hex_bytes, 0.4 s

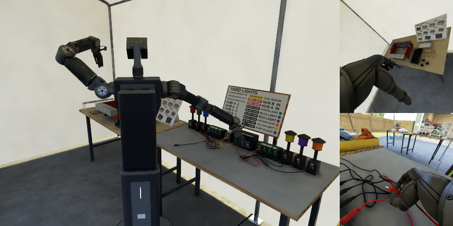R 527 674 1452, 51 82 -26, -46 0 -89, 2, tips 15 27 91, 15 47 92, 6 37 55, -9 35 49, -18 34 45. L -529 143 1767, 0 100 0, 8 0 -100, 81, tips 13 10 103, 18 -89 104, 3 -90 105, -11 -90 102, -24 -88 86. Base. Camera 1570, 0 28 96, 100 0 0

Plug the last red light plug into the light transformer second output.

85C843857800800800FFF8008008008008008008008008008008008008008008008048007FF800800800000800800800800800800800800800800800800800800800800800800
